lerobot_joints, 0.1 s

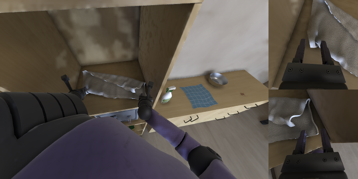R joints 36 0 -85 84 -13 -62 -110, 335 146 1289, 72 35 -60, 44 -90 0, 35. L joints -53 27 35 112 -8 -38 -112, 142 490 1297, 46 68 -57, 82 -57 -1, 36. Torso joints 835. Head 35 55. Camera 72 44 1748, 47 33 -82, 57 -82 0
{"right_j1.pos": 35.9, "right_j2.pos": -0.4, "right_j3.pos": -85.2, "right_j4.pos": 83.5, "right_j5.pos": -13.2, "right_j6.pos": -62.2, "right_j7.pos": -110.2, "right_grip.pos": 51, "left_j1.pos": -53.1, "left_j2.pos": 26.8, "left_j3.pos": 35.1, "left_j4.pos": 111.7, "left_j5.pos": -7.6, "left_j6.pos": -38.3, "left_j7.pos": -111.5, "left_grip.pos": 53, "t1.pos": 835.4, "pan.pos": 34.9, "tilt.pos": 55.0}

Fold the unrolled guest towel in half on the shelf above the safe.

{"right_j1.pos": 34.3, "right_j2.pos": -4.7, "right_j3.pos": -84.7, "right_j4.pos": 71.9, "right_j5.pos": -19.0, "right_j6.pos": -57.9, "right_j7.pos": -103.8, "right_grip.pos": 40, "left_j1.pos": -51.6, "left_j2.pos": 29.4, "left_j3.pos": 31.7, "left_j4.pos": 102.3, "left_j5.pos": -7.8, "left_j6.pos": -28.0, "left_j7.pos": -111.9, "left_grip.pos": 45, "t1.pos": 835.4, "pan.pos": 34.9, "tilt.pos": 55.0}
